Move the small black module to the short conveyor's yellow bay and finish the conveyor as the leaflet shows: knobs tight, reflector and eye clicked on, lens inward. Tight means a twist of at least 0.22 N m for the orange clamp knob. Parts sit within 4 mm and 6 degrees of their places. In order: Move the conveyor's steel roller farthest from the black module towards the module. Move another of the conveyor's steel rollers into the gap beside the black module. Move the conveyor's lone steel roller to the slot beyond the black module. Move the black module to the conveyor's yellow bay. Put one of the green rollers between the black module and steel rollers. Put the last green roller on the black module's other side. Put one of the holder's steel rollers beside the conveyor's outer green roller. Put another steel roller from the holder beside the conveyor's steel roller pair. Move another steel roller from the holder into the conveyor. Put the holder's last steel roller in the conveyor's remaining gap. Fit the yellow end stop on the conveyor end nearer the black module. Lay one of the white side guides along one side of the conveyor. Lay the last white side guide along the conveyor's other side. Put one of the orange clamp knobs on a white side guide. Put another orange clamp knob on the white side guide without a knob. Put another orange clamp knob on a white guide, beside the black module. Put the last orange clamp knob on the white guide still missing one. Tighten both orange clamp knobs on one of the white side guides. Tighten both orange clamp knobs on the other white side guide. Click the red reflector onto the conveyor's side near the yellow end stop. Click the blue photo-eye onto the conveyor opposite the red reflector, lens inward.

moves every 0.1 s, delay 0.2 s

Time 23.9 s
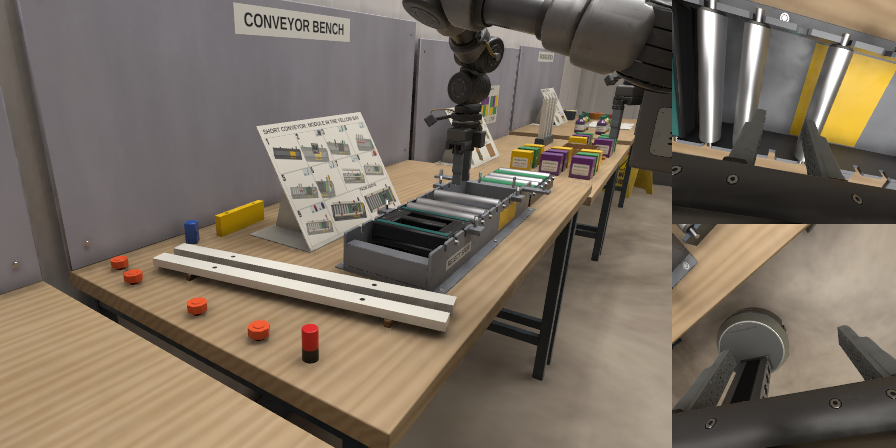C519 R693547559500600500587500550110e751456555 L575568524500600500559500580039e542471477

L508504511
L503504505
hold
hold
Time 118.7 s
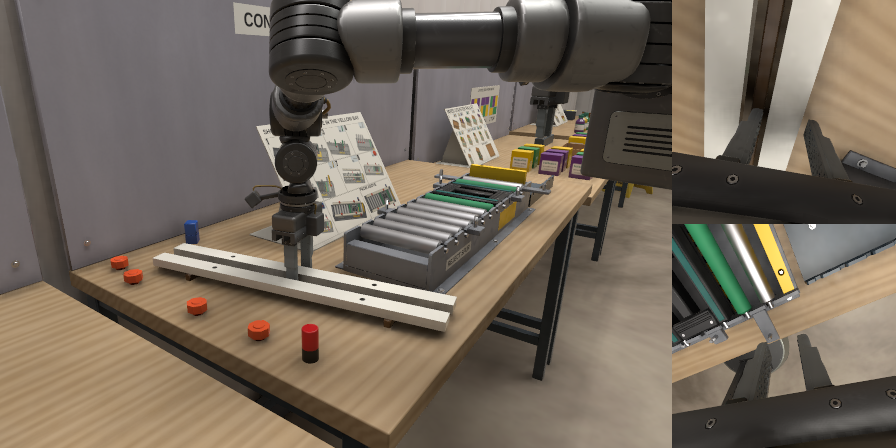C519 R637547559500600500574500567030e694461570 L480596448500600500542500591046e489496396

L500500500500500500460
L500500500500500500460
L500500500500500500460
L501500500500500500465
hold
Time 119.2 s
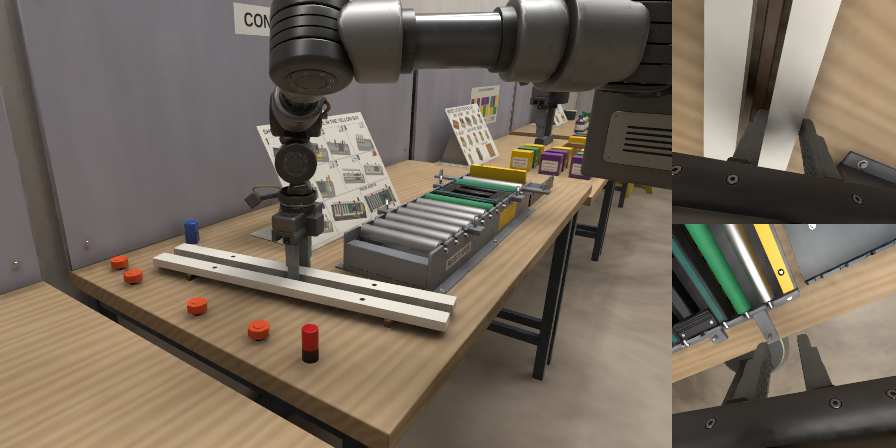C519 R637547559500600500574500567030e694461570 L480596448500600500542500591032e489496396

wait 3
L500491500
L501479500e501485498
L502460503500498500500
L508446508500496500500
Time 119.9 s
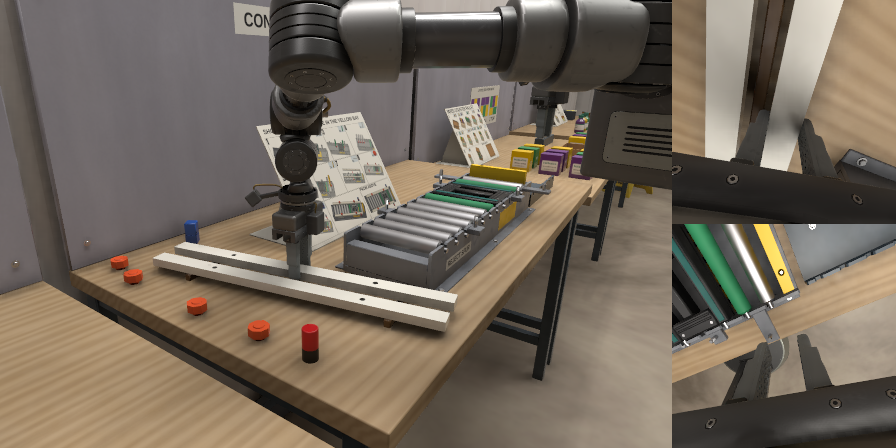C519 R637547559500600500574500567030e694461570 L480594448500600500542500591031e489496396

L518445520500491500500
L529455532500486500500e504470524
L538470541499481500500e506474540
L543483546499479500500e507482546
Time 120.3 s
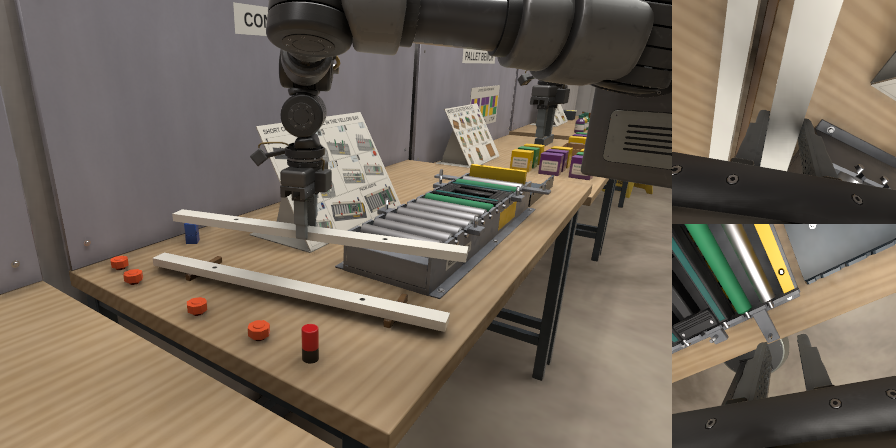C519 R637547559500600500574500567030e694461570 L485575453500600501533499594031e490485396

L545492548500478500500e510487551
L545495548500478500500e513489554
L544496547500478500500e515494552
L544496547500478500500e517499551
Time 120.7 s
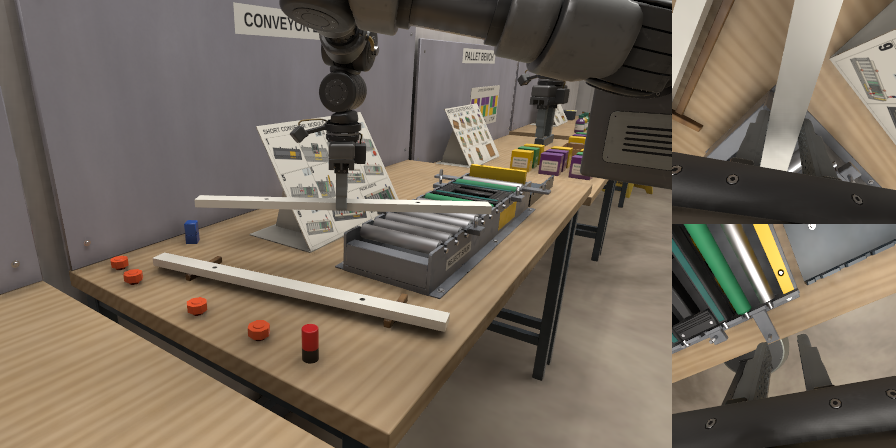C519 R637547559500600500574500567030e694461570 L503568472499600500501500600031e493477414

L545496548501478500500e524494554
L545496548501478500500e528492553
L544496547500479500500e530497551
L545496548500478499500e532502549
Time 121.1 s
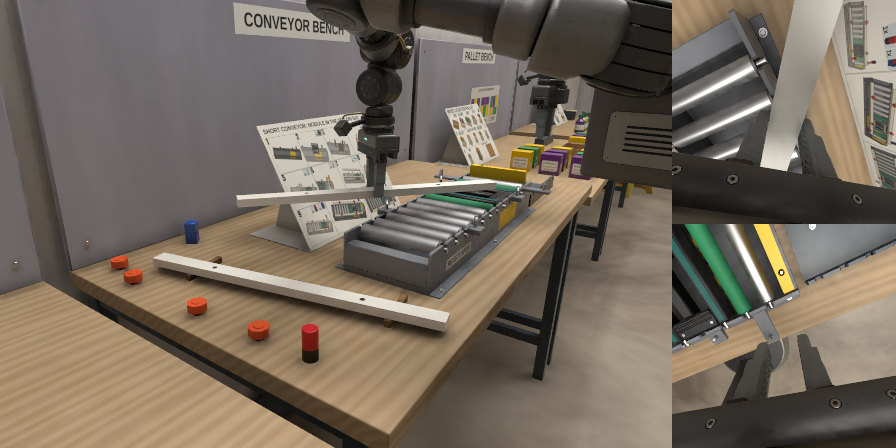C519 R637547559500600500574500567030e694461570 L521567491499600500469500595031e501475436

L544496547501478500500e535503547
L544497547501478500500e541498546
L543497545501479500500e543499543
L540498543501480500500e542503538
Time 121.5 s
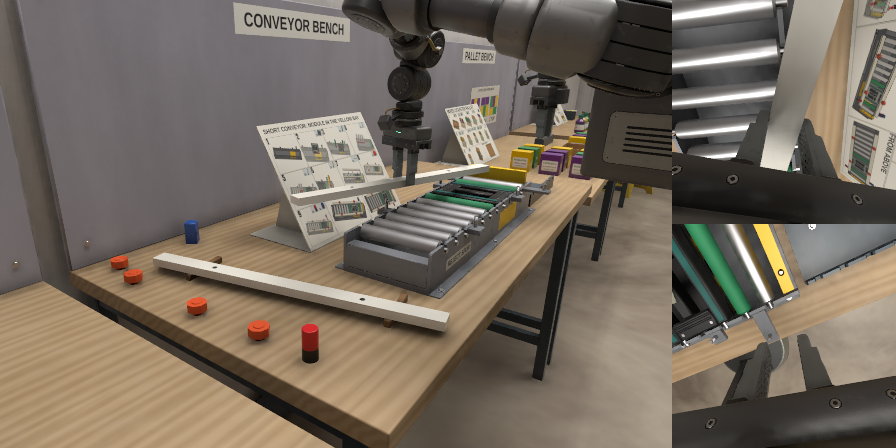C519 R637547559500600500574500567030e694461570 L539566510499600499440500580031e515475456

L531501533501485500500e534507529
L520504522500490500500e524507519
L509504511500495500500
L503504504
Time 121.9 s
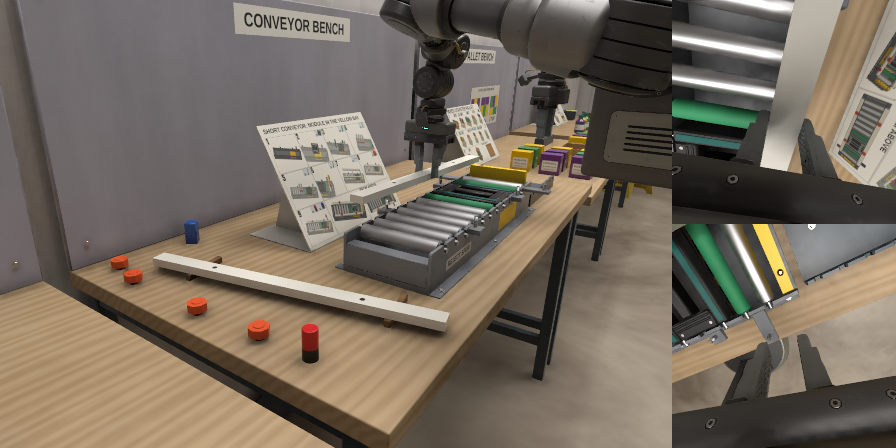C519 R637547559500600500574500567030e694461570 L554566526499600499421500562031e532476471

L500502500501500500500
hold
hold
hold
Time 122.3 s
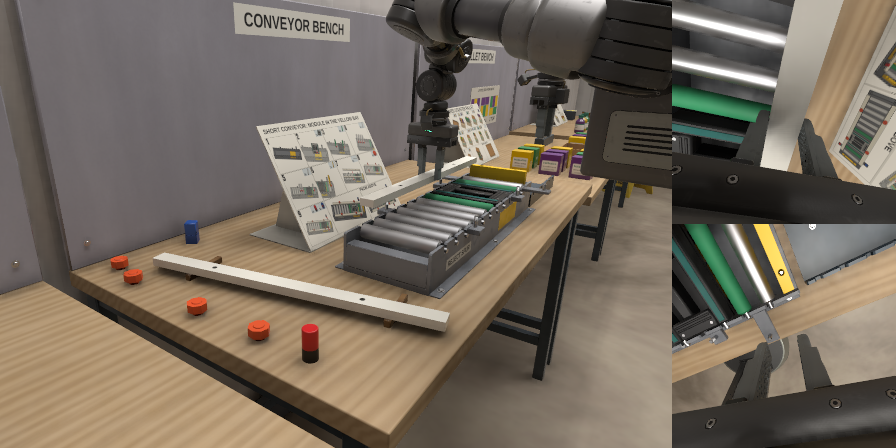C519 R637547559500600500574500567030e694461570 L556568528500600500419500559031e535478474

L494501504
L487504509500500499500
L484507512
L485508512500500499500
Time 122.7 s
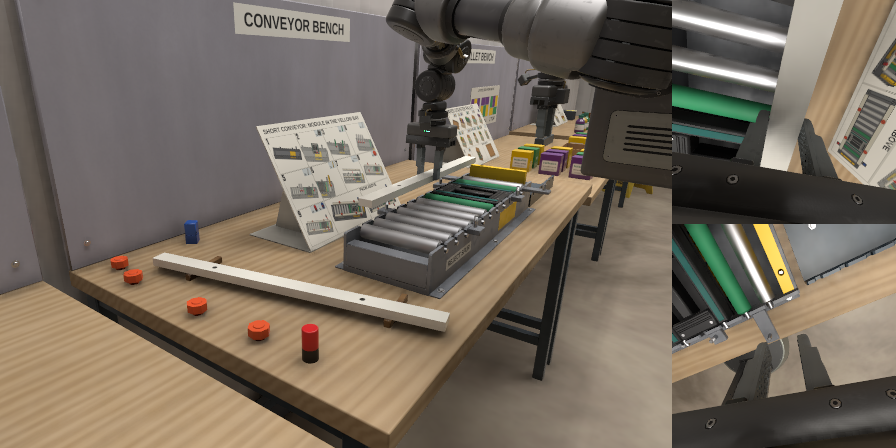C519 R637547559500600500574500567030e694461570 L554568529500600500420500559031e535478474

L490510507
L497511502
L500509499
L501505500
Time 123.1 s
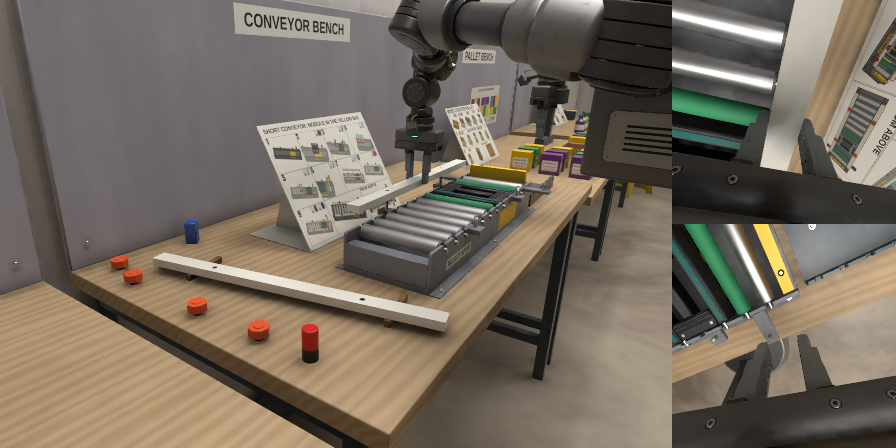C519 R637547559500600500574500567030e694461570 L549573533501600499420501560031e537482476

L500502500
hold
hold
hold
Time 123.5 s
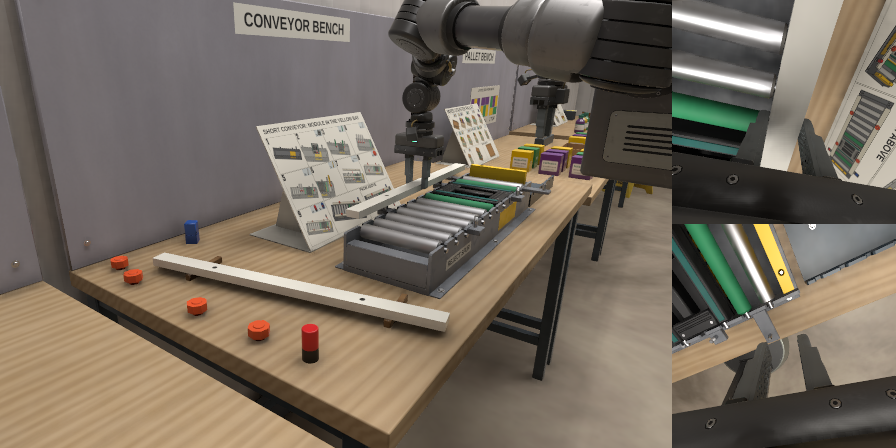C519 R637547559500600500574500567030e694461570 L549575532501600500420501559031e537484476

L501505500
L501511500
L500512500
L500509500500500500513
hold
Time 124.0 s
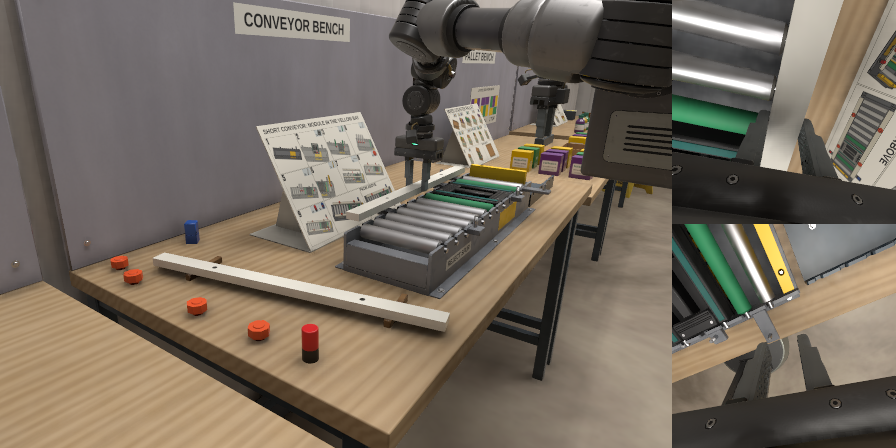C519 R637547559500600500574500567030e694461570 L550577532501600499420501559031e537486477

hold
hold
hold
hold
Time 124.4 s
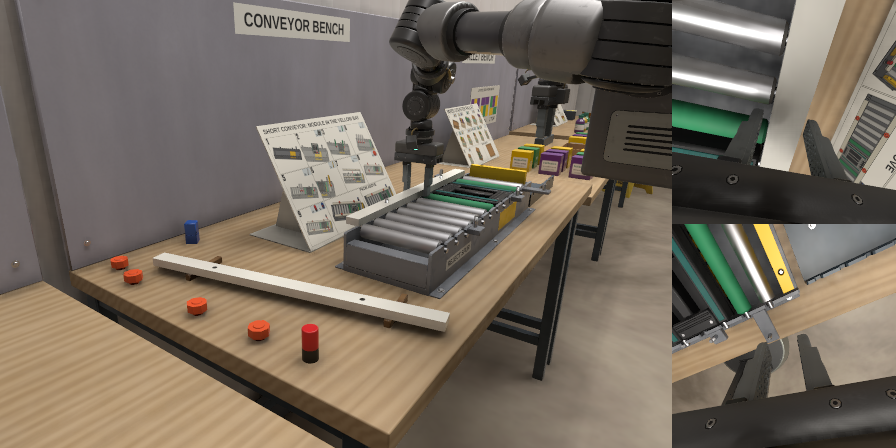C519 R637547559500600500574500567030e694461570 L550579532501600499420501559044e537487477

hold
hold
L500491500
L499483500
L497476499500501500500
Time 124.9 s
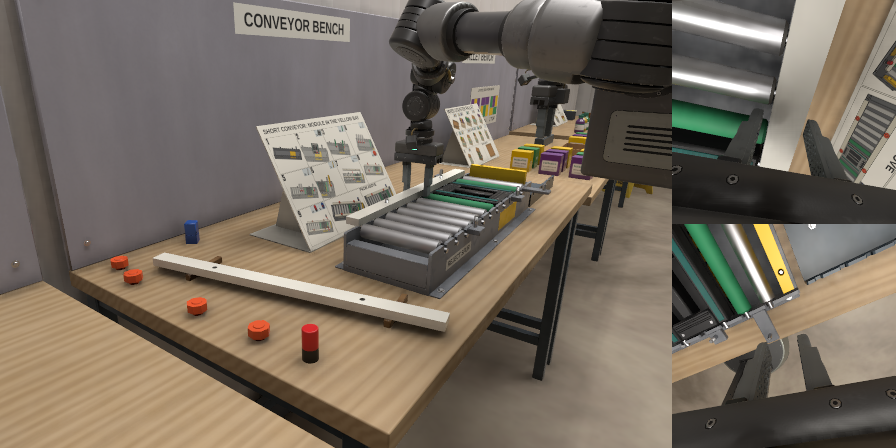C519 R637547559500600500574500567030e694461570 L550579532501600499420501559044e537487477

L491475497500503500500
L475483491500507500500
L458494485500512500500e479489484
L446504479500515500500e472493478
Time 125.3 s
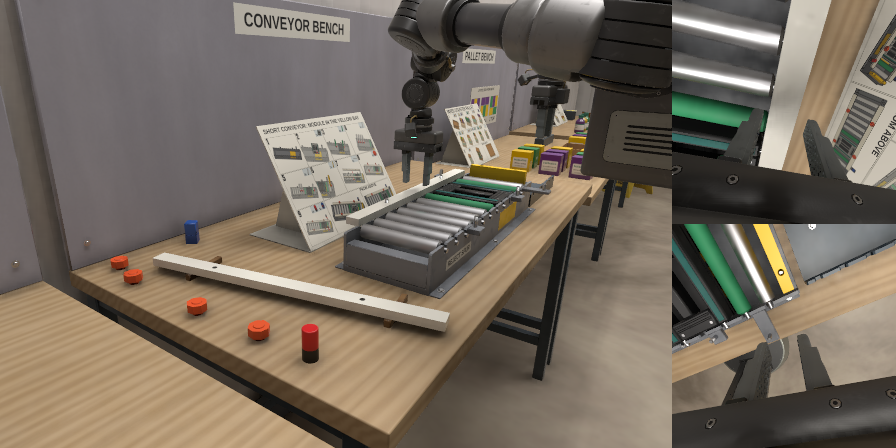C519 R637547559500600500574500567030e694461570 L548571532501600499421501561044e536482475

L442508474500517500500e470495475
L443509469500518500500
L447509465500519500500
L450509461500519500500
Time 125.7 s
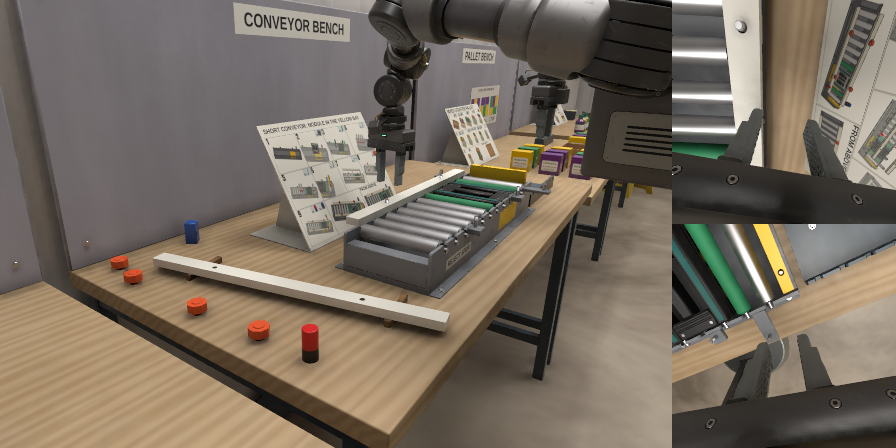C519 R637547559500600500574500567030e694461570 L528571525500600499434501575044e525478467

L452510457500519500500e467504463
L454510455500519500500e467507459
L456510453500519500500e469508457
L458510451500519500500e471509454
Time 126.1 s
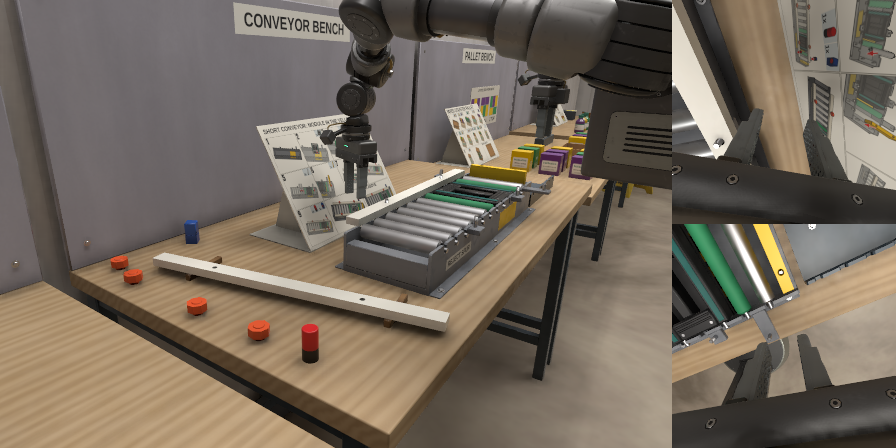C519 R637547559500600500574500567030e695461570 L507575509500600499457501590044e512478454

L459509450500519500500e475508455
L460509449500519500500e478510455
L461509450500519500500e482508457
L461510450500519500500e484512457
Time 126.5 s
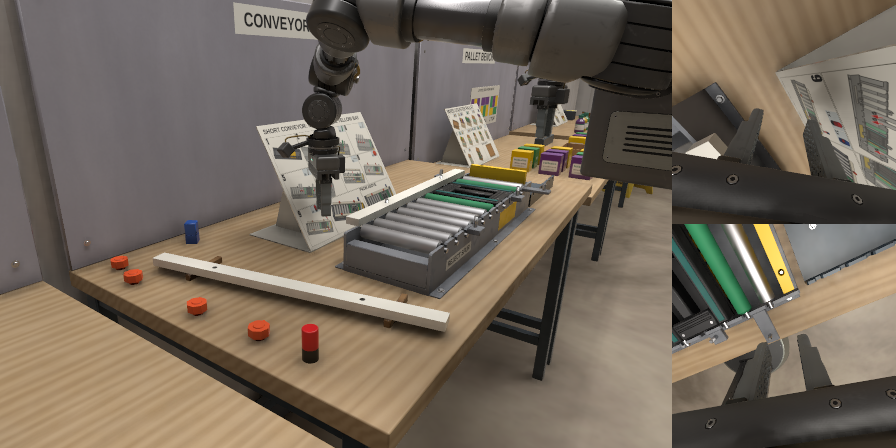C519 R637547559500600500574500567030e695461570 L489579490501600500483501598044e500482436

L459510449500519501500
L459510449500519501500e490512463
L461509450500518500500e492511465
L463510452500518500500e494514469
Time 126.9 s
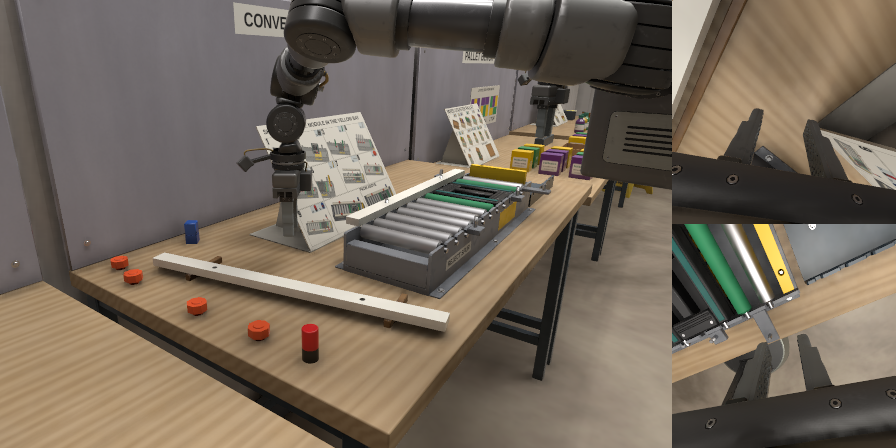C519 R637547559500600500574500567030e695461570 L472583470500600500510500600044e493486418

L465511456500517500500
L474511467500513500500
L482509479500508501500
L491507489500504501500e499509494
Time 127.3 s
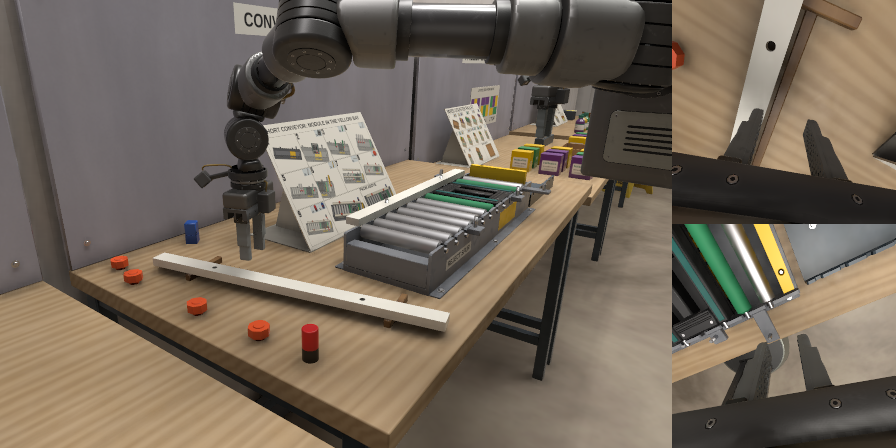C519 R637547559500600500574500567030e694461570 L457587450501600500534500594044e490491406

L497506496e501510497
hold
L500501500
hold
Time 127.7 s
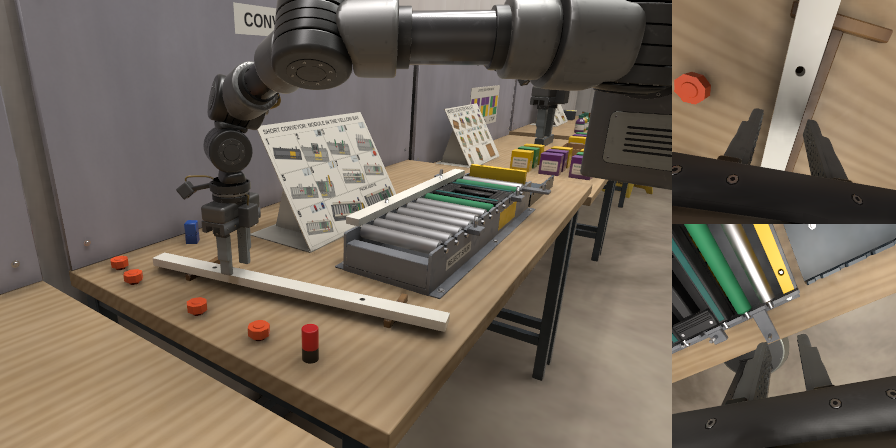C519 R637547559500600500574500567030e695461570 L452591444500600500542500591044e490495404

hold
L508500497
L518500493
L533500486
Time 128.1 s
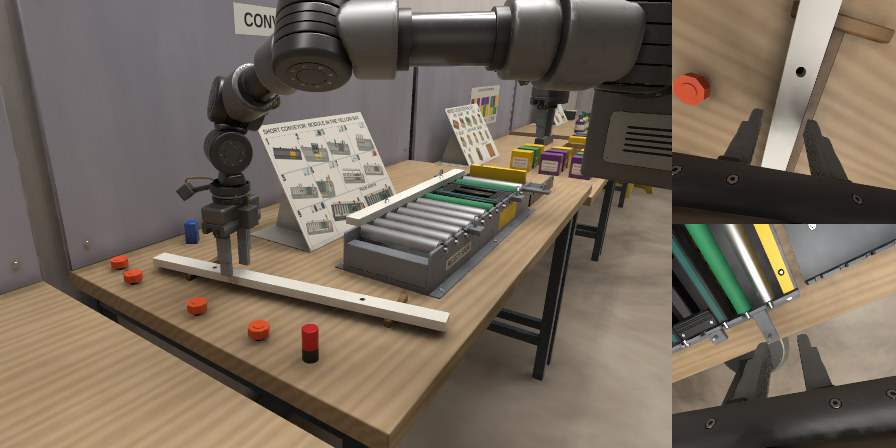C519 R637547559500600500574500567030e694461570 L452591444500600500541500591044e490495404

L545499482500501500500
L545499483
L537501486
L523504492
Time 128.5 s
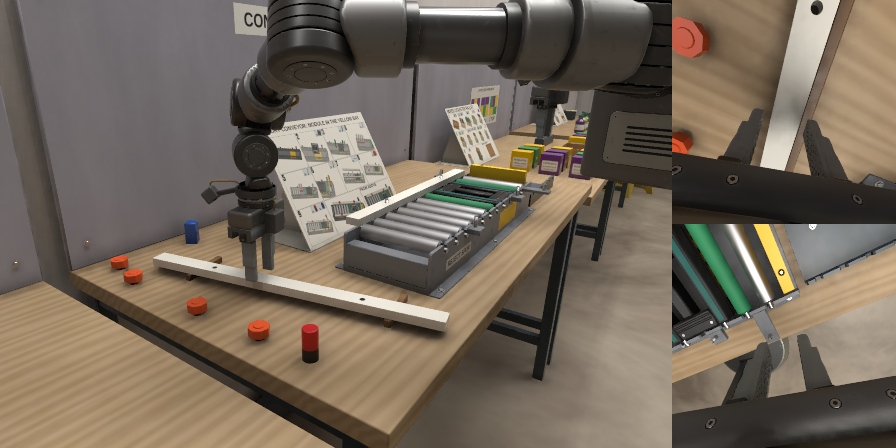C519 R637547559500600500574500567030e694461570 L466591438499600500542500591044e489494392

L512507496
L504509499
L501509499
L500508500
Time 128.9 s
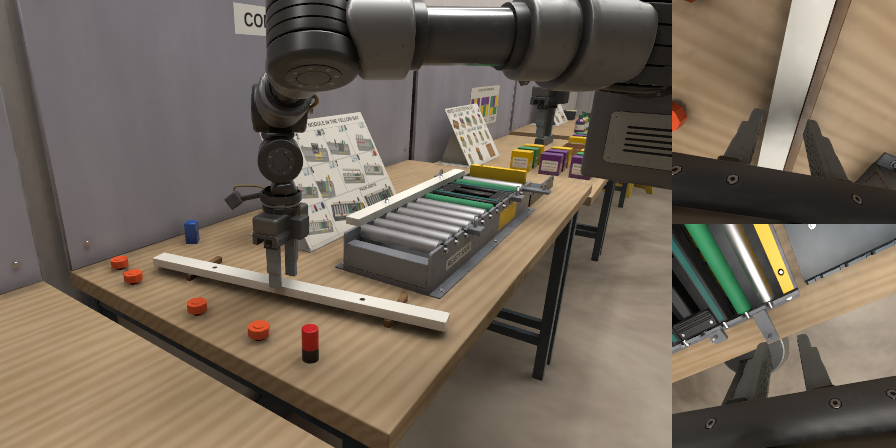C519 R637547559500600500574500567030e694461570 L474593435500600500542500591044e490494384

L500506500
hold
hold
hold
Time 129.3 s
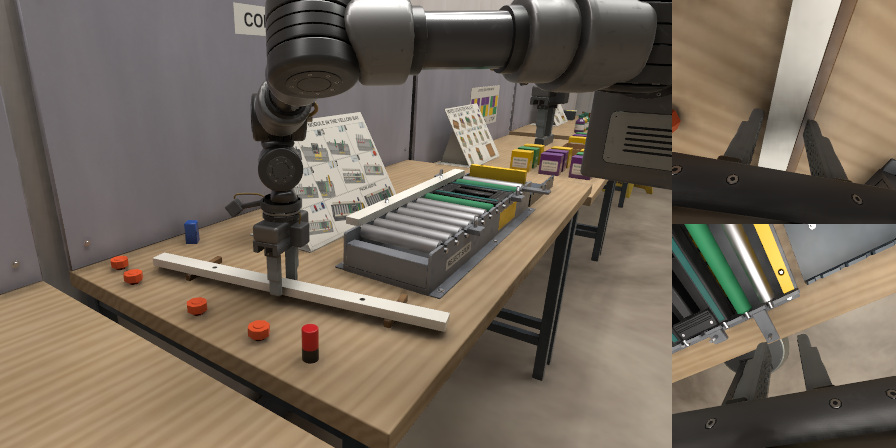C519 R637547559500600500574500567030e694461570 L474596435500600500542500591044e490496385

L500500500500500500460
L500500500500500500460
L500500500500500500460
L500499500500500500468
hold
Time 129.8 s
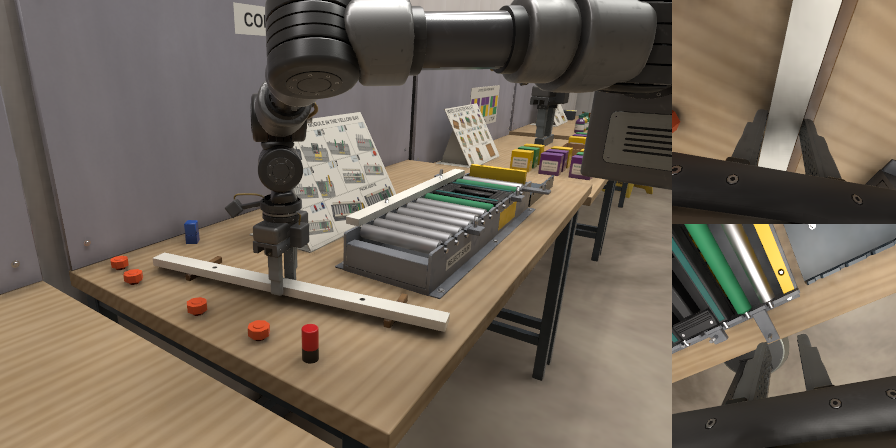C519 R637547559500600500574500567030e694461570 L474596435500600500542500591036e490496385

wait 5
L501499500
hold
hold
hold
L500491500
L501480500
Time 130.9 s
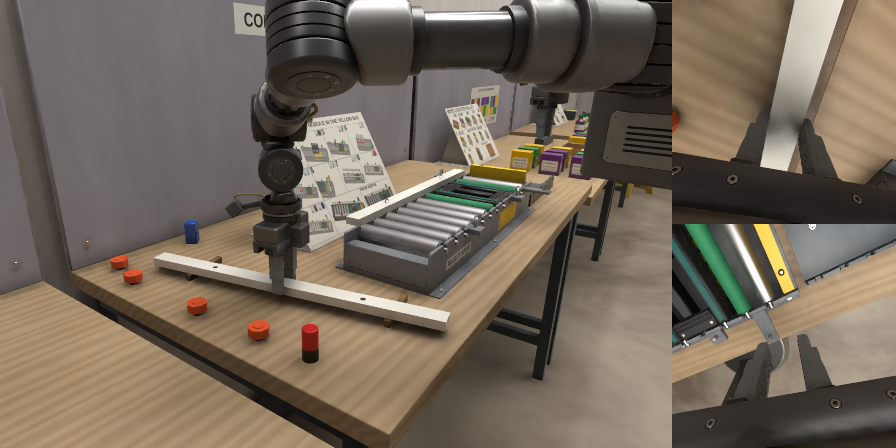C519 R637547559500600500574500567030e694461570 L474596435500600500542500591031e490496385

L503463502500499500500
L508450504500497500500e502475493
L519447513500493500500e502470501
L532453522500489500500e502468512
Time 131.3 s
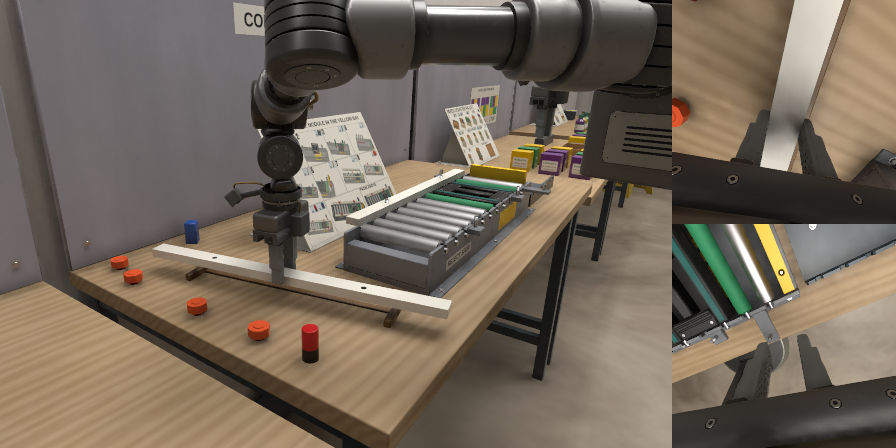C519 R637547559500600500574500567030e694461570 L475589435500600500542500591031e490493383

L544468530499485500500e501474524
L550481534500484500500e501477532
L553491535500483499500e501483539
L554495535500482499500e502489545
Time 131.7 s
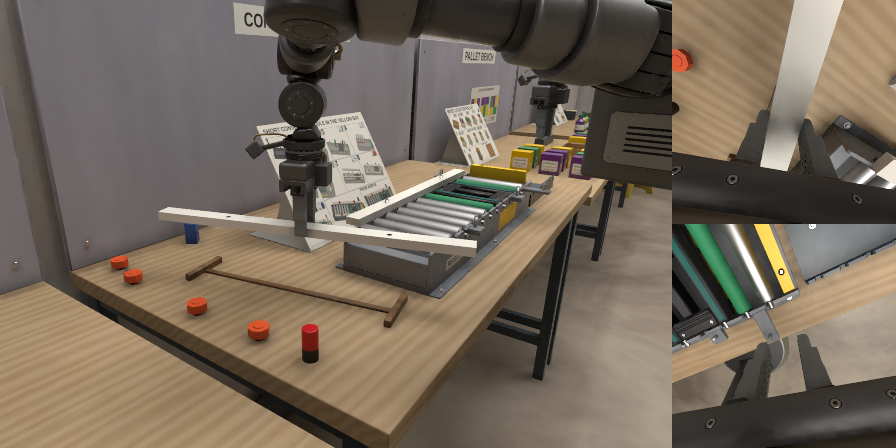C519 R637547559500600500574500567030e694461570 L486570443499600500527500596031e491481386

L555497535500482499500e503493547
L555497536500483499500e506495551
L556497537500482499500e509496555
L556497536500482499500e514497558
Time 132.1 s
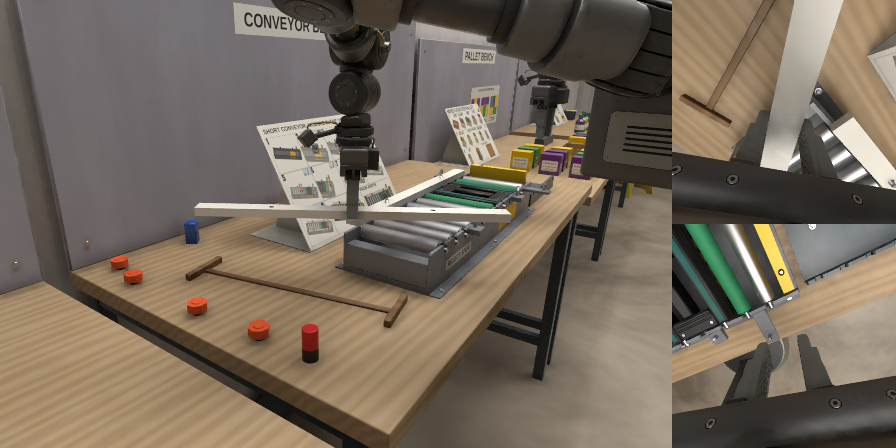C519 R637547559500600500574500567030e694461570 L508568456499600500500501600031e492476403

L555497536500482499500e517497557
L554497536500482499500e521499557
L554497535500483499500e526497556
L555497536501482500500e531495556
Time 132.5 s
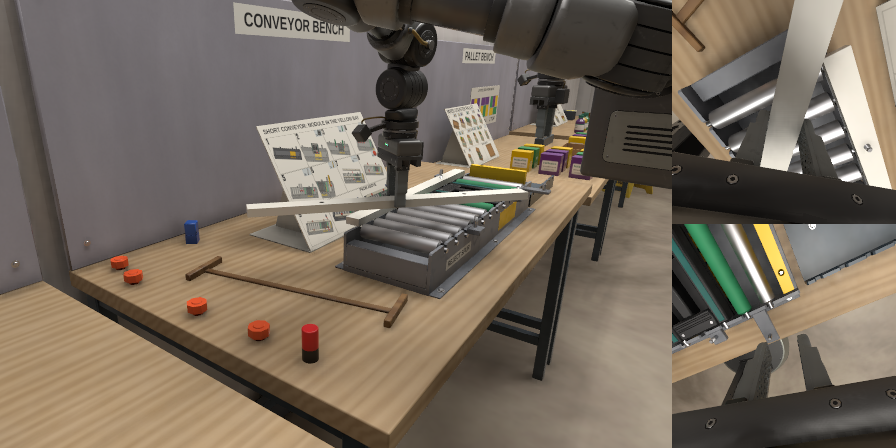C519 R637547559500600500574500567030e694461570 L530567471500600499473501596031e497474426

L554496536501482500500e538487554
L553496535500482500500e541489551
L553496535500483499500e541495546
L553497535501483499500e541501542
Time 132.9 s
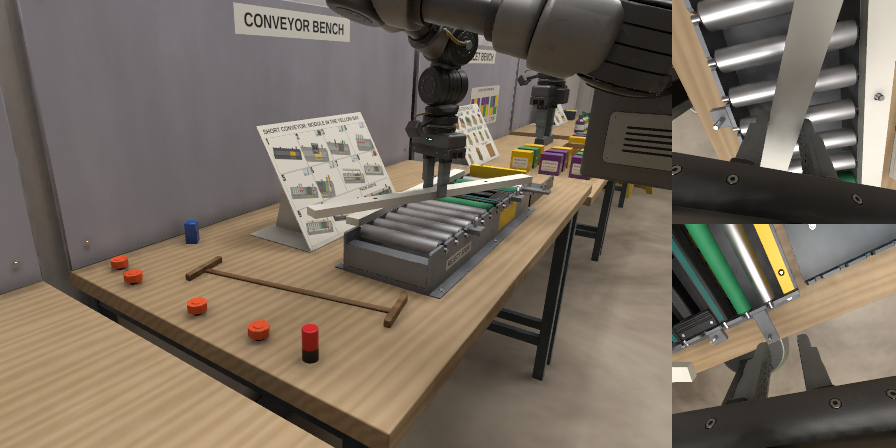C519 R637547559500600500574500567030e694461570 L552566485500600500448500586031e510472449

L550498533501483499500e542504538
L546499530500484500500e539505533
L535502522500489500500e531506524
L523504515501493500500e520506515
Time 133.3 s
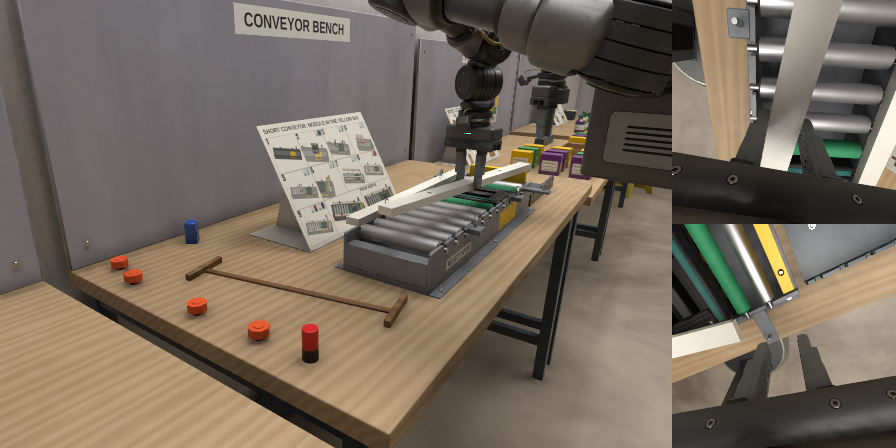C519 R637547559500600500574500567030e694461570 L574565499500600500428500569031e528471467

L512505508501496499500e511505508
L504503503
L500502500
hold
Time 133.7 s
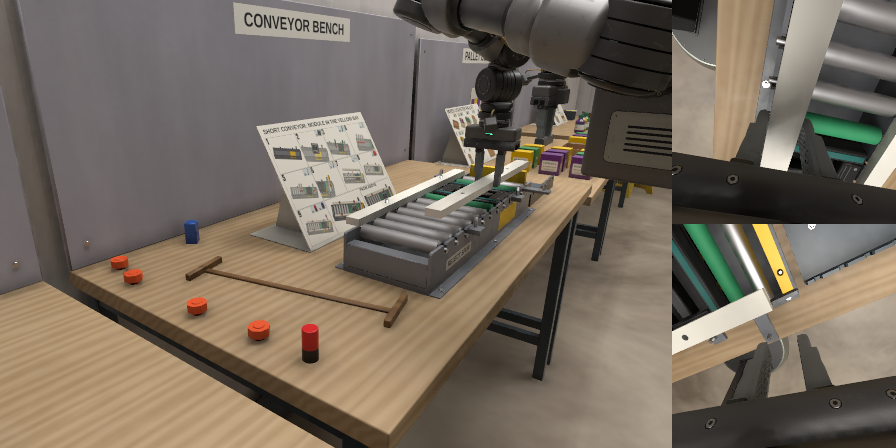C519 R637547559500600500574500567030e694461570 L585567506500600500420501560031e538474475

hold
hold
L506501495
L512503491
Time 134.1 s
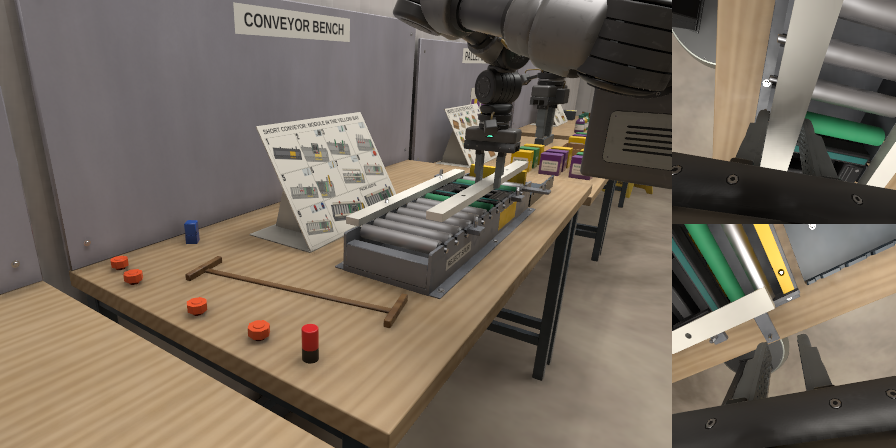C519 R637547559500600500574500567030e694461570 L585568506501600500420501559031e538474475

L516507489
L515509490
L510511493499500500500
L503511496
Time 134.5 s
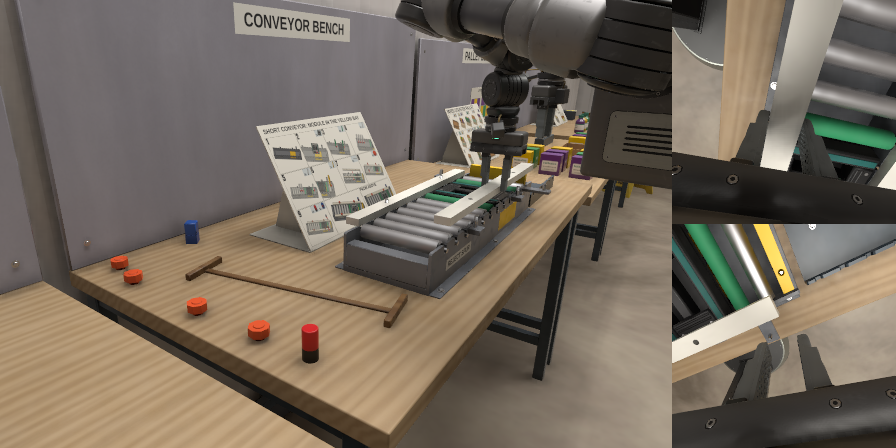C519 R637547559500600500574500567030e694461570 L589569504501600500419501559031e540476476

L500509499
L499506500
hold
hold
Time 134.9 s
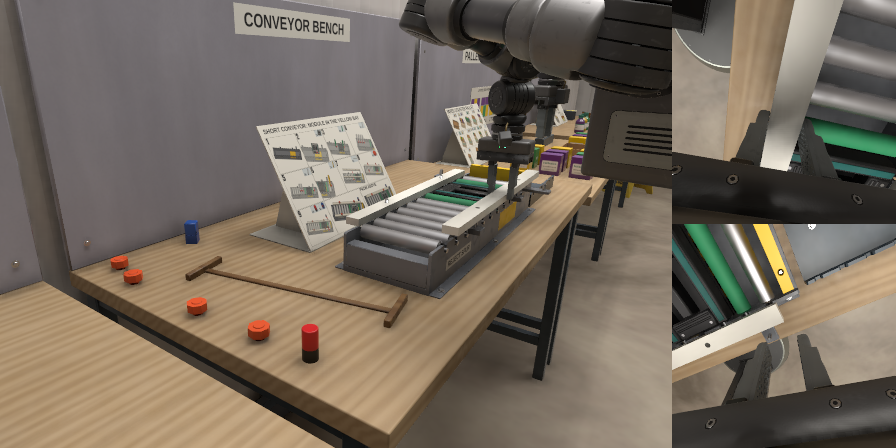C519 R637547559500600500574500567030e694461570 L592573502501600499419501559032e541479478

hold
hold
L499499500
L499493500
L500489500
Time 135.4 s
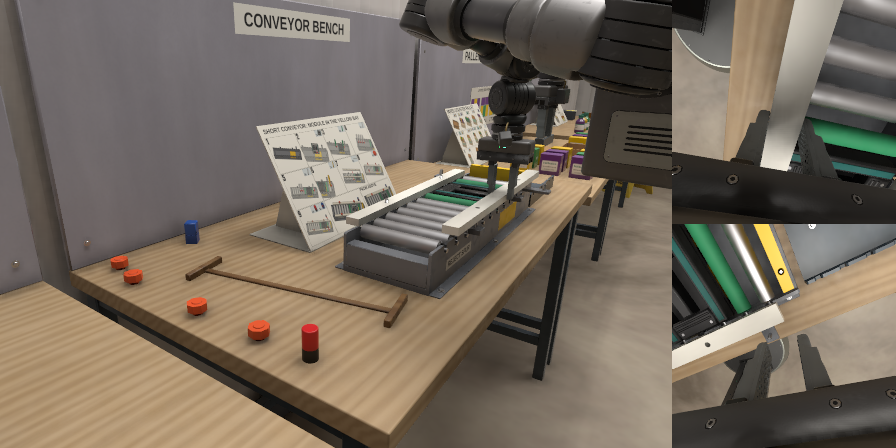C519 R637547559500600500574500567030e694461570 L592573502501600499419501559031e541479478

L500489499
hold
hold
L500499500
